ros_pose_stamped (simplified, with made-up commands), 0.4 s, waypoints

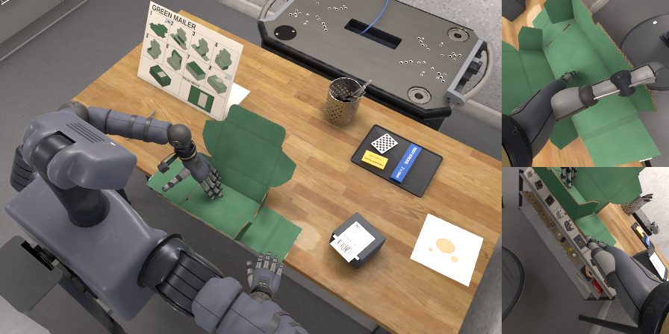R 261 -260 759, 2 0 -100, 90 43 2, 28, tips 55 104 74, 27 141 101, 5 154 102, -18 145 98, -40 123 85. L 421 140 780, -4 41 -91, -11 90 41, 96, tips 122 -2 32, 27 -144 97, 4 -160 94, -18 -145 98, -39 -123 85. Base. Camera -102 -491 2063, 45 32 -83, 59 -81 0
right_pose: {position: {x: 0.2614, y: -0.2600, z: 0.7591}, orientation: {x: 0.535, y: 0.845, z: 0.005, w: 0.006}}
right_gripper: {position: 0.0282}
right_thumb: {thumb_x: 0.0554, thumb_y: 0.1038, thumb_z: 0.0742}
right_index: {index_x: 0.0266, index_y: 0.1406, index_z: 0.1006}
right_middle: {middle_x: 0.0047, middle_y: 0.1536, middle_z: 0.1023}
right_ring: {ring_x: -0.0181, ring_y: 0.1447, ring_z: 0.0976}
right_little: {little_x: -0.0397, little_y: 0.1226, little_z: 0.0849}
left_pose: {position: {x: 0.4215, y: 0.1400, z: 0.7803}, orientation: {x: 0.060, y: -0.976, z: -0.210, w: 0.006}}
left_gripper: {position: 0.0960}
left_thumb: {thumb_x: 0.1223, thumb_y: -0.0017, thumb_z: 0.0317}
left_index: {index_x: 0.0268, index_y: -0.1438, index_z: 0.0968}
left_middle: {middle_x: 0.0040, middle_y: -0.1596, middle_z: 0.0939}
left_ring: {ring_x: -0.0176, ring_y: -0.1449, ring_z: 0.0976}
left_little: {little_x: -0.0388, little_y: -0.1229, little_z: 0.0850}
base: {forward: 0.0000, left: 0.0000, turn_left: 0.000}

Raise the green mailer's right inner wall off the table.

right_pose: {position: {x: 0.2395, y: -0.2673, z: 0.7125}, orientation: {x: 0.531, y: 0.845, z: 0.058, w: 0.038}}
right_gripper: {position: 0.0277}
right_thumb: {thumb_x: 0.0556, thumb_y: 0.1043, thumb_z: 0.0742}
right_index: {index_x: 0.0269, index_y: 0.1433, index_z: 0.0970}
right_middle: {middle_x: 0.0047, middle_y: 0.1537, middle_z: 0.1024}
right_ring: {ring_x: -0.0182, ring_y: 0.1446, ring_z: 0.0977}
right_little: {little_x: -0.0399, little_y: 0.1231, little_z: 0.0851}
left_pose: {position: {x: 0.4202, y: 0.1455, z: 0.7728}, orientation: {x: 0.059, y: -0.968, z: -0.243, w: 0.013}}
left_thumb: {thumb_x: 0.1222, thumb_y: -0.0004, thumb_z: 0.0310}
left_index: {index_x: 0.0269, index_y: -0.1437, index_z: 0.0970}
left_middle: {middle_x: 0.0047, middle_y: -0.1506, middle_z: 0.1059}
left_ring: {ring_x: -0.0176, ring_y: -0.1447, ring_z: 0.0978}
left_little: {little_x: -0.0398, little_y: -0.1229, little_z: 0.0849}
